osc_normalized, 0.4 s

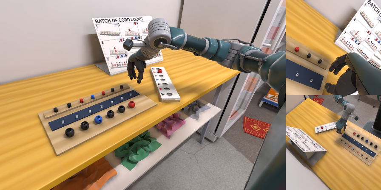R 562 -160 77, 0 0 -100, 98 -20 0, 29, tips 16 25 124, 24 68 125, 6 69 125, -10 40 66, -22 39 59. Base. Camera 138 249 367, 57 -62 -53, -71 -70 4

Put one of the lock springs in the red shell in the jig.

[-0.043, 0.171, -0.137, -0.004, 0.000, 0.145, 0.39, 0.000, 0.000, 0.000, 0.000, 0.000, 0.000, 0.000, 0.000, 0.000, 0.000, 0.000, 0.000, 0.000, 0.000, 0.000, 0.000, 0.000, 0.000]
